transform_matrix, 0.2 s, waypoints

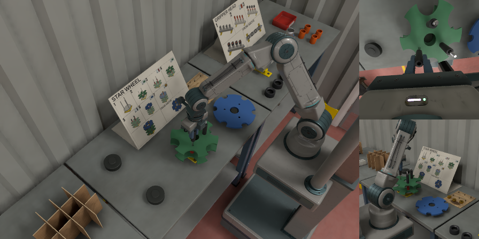R 431 333 198, 0 0 -100, -6 -100 0, 19. Base. Camera -12 969 1308, 38 -47 -80, -76 -65 1
matrix: 0.998 -0.057 0.001 0.431 -0.057 -0.998 0.001 0.333 0.001 -0.001 -1.000 0.198; gripper: 0.019
base: 0.000 0.000 0.000

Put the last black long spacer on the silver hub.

matrix: 0.998 -0.058 0.003 0.431 -0.058 -0.998 0.002 0.333 0.003 -0.002 -1.000 0.157; gripper: 0.000
